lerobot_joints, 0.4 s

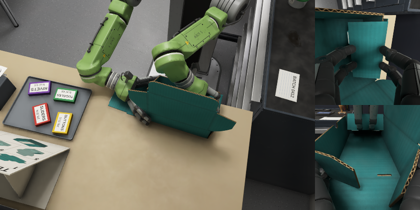R joints 11 4 43 26 110 -111 15, 532 -38 24, 8 96 -26, 100 -7 5, 126, tips 18 -86 139, 18 84 141, -18 81 143, -18 -83 141. L joints -25 9 49 44 24 -146 -20, 539 133 69, 4 57 -82, 4 82 57, 43, tips 18 29 147, 18 -29 147, -18 -29 147, -18 32 147. Torso joints 705. Base. Camera 965 71 841, -45 -11 -88, -27 96 2
{"right_j1.pos": 10.7, "right_j2.pos": 3.7, "right_j3.pos": 43.3, "right_j4.pos": 25.6, "right_j5.pos": 109.7, "right_j6.pos": -110.8, "right_j7.pos": 15.0, "right_grip.pos": 100, "right_thumb_x.pos": 18.3, "right_thumb_y.pos": -85.6, "right_thumb_z.pos": 139.1, "right_index_x.pos": 18.4, "right_index_y.pos": 84.3, "right_index_z.pos": 141.1, "right_middle_x.pos": -18.4, "right_middle_y.pos": 81.1, "right_middle_z.pos": 142.9, "right_ring_x.pos": -18.4, "right_ring_y.pos": -83.2, "right_ring_z.pos": 141.4, "left_j1.pos": -24.7, "left_j2.pos": 9.2, "left_j3.pos": 48.7, "left_j4.pos": 44.3, "left_j5.pos": 23.8, "left_j6.pos": -146.3, "left_j7.pos": -20.0, "left_grip.pos": 34, "left_thumb_x.pos": 18.3, "left_thumb_y.pos": 29.3, "left_thumb_z.pos": 146.7, "left_index_x.pos": 18.4, "left_index_y.pos": -29.5, "left_index_z.pos": 146.8, "left_middle_x.pos": -18.4, "left_middle_y.pos": -29.0, "left_middle_z.pos": 146.9, "left_ring_x.pos": -18.4, "left_ring_y.pos": 32.0, "left_ring_z.pos": 146.9, "t1.pos": 705.0, "forward.pos": 0.0, "left.pos": 0.0, "turn_left.pos": 0.0}

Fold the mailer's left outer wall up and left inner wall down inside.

{"right_j1.pos": 10.7, "right_j2.pos": 4.5, "right_j3.pos": 42.7, "right_j4.pos": 25.4, "right_j5.pos": 109.7, "right_j6.pos": -110.8, "right_j7.pos": 14.3, "right_grip.pos": 100, "right_thumb_x.pos": 18.2, "right_thumb_y.pos": -84.0, "right_thumb_z.pos": 139.8, "right_index_x.pos": 18.4, "right_index_y.pos": 81.5, "right_index_z.pos": 142.6, "right_middle_x.pos": -18.4, "right_middle_y.pos": 81.0, "right_middle_z.pos": 143.0, "right_ring_x.pos": -18.4, "right_ring_y.pos": -80.0, "right_ring_z.pos": 143.2, "left_j1.pos": -24.3, "left_j2.pos": 9.2, "left_j3.pos": 48.2, "left_j4.pos": 44.4, "left_j5.pos": 24.0, "left_j6.pos": -145.6, "left_j7.pos": -20.7, "left_grip.pos": 35, "left_thumb_x.pos": 18.3, "left_thumb_y.pos": 28.8, "left_thumb_z.pos": 146.7, "left_index_x.pos": 18.4, "left_index_y.pos": -31.0, "left_index_z.pos": 146.7, "left_middle_x.pos": -18.4, "left_middle_y.pos": -28.9, "left_middle_z.pos": 146.9, "left_ring_x.pos": -18.4, "left_ring_y.pos": 21.5, "left_ring_z.pos": 145.9, "t1.pos": 704.5, "forward.pos": 0.0, "left.pos": 0.1, "turn_left.pos": 0.0}
